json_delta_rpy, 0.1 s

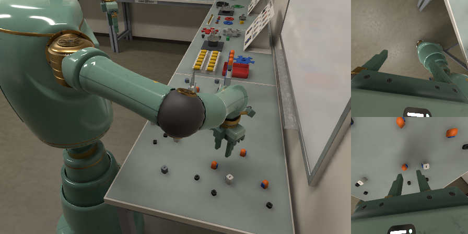R 442 -377 107, 0 1 -100, 24 -97 -1, 36. L 292 437 304, 0 0 -100, 0 -100 0, 110. Base. Camera 45 -850 711, 33 72 -61, 91 -42 0

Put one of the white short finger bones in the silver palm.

{"right": {"position": {"x": -1.6, "y": -14.3, "z": -11.5}, "rotation": {"roll": -0.2, "pitch": 0.0, "yaw": -1.3}}}
